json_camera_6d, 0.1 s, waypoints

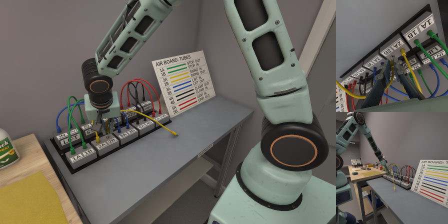R -226 63 677, -19 54 82, -94 14 -30, 11. Base. Camera 518, 4 -85 -52
{"arm": {"position": [-0.226, 0.063, 0.677], "rotation": [0.279, 0.830, -0.482, -0.942, 0.139, -0.305], "gripper": 0.011}, "base": [0.000, 0.000, 0.000]}

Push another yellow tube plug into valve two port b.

{"arm": {"position": [-0.233, 0.060, 0.688], "rotation": [0.310, 0.826, -0.472, -0.929, 0.157, -0.335], "gripper": 0.000}, "base": [-0.001, 0.000, 0.000]}
